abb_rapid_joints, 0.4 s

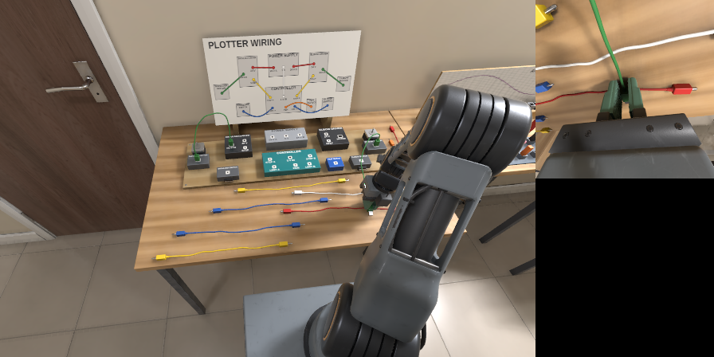R joints 32 33 115 8 32 149, 414 -205 23, 4 6 -100, -14 -99 -7, 14. Torso joints 471. Base. Head -7 52. Camera 15 158 693, 62 -7 -78, -11 -99 0
MoveAbsJ [32.0,33.0,115.3,8.2,31.7,149.0], vmax, fine, tool0;
g_MoveTo 13.8;
Set_torso [471.0];
Set_base [0.0,0.0,0.0];
Set_head [-6.5,51.5];

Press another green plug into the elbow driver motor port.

MoveAbsJ [32.8,29.8,109.6,17.5,41.7,139.8], vmax, fine, tool0;
g_MoveTo 0.0;
